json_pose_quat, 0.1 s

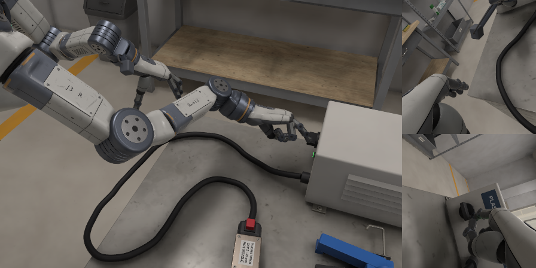R 605 -265 61, 21 -53 -82, 95 -9 29, 0, tips 32 78 94, 26 108 122, 5 40 64, -10 38 59, -22 38 54. L 384 1 89, 0 0 -100, -100 0 0, 96, tips 15 12 123, 21 -106 124, 4 -106 125, -13 -107 122, -28 -104 102. Camera 141 -817 693, 31 70 -64, 91 -41 0
{"right": {"position": [0.605, -0.265, 0.061], "rotation": [0.281, 0.731, 0.615, -0.095], "gripper": 0.000, "thumb": [0.032, 0.078, 0.094], "index": [0.026, 0.108, 0.122], "middle": [0.005, 0.040, 0.064], "ring": [-0.010, 0.038, 0.059], "little": [-0.022, 0.038, 0.054]}, "left": {"position": [0.384, 0.001, 0.089], "rotation": [0.000, 0.707, -0.707, 0.000], "gripper": 0.096, "thumb": [0.015, 0.012, 0.123], "index": [0.021, -0.106, 0.124], "middle": [0.004, -0.106, 0.125], "ring": [-0.013, -0.107, 0.122], "little": [-0.028, -0.104, 0.102]}}

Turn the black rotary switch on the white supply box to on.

{"right": {"position": [0.597, -0.259, 0.075], "rotation": [0.278, 0.732, 0.615, -0.098], "thumb": [0.033, 0.078, 0.095], "index": [0.027, 0.103, 0.123], "ring": [-0.010, 0.038, 0.058]}}
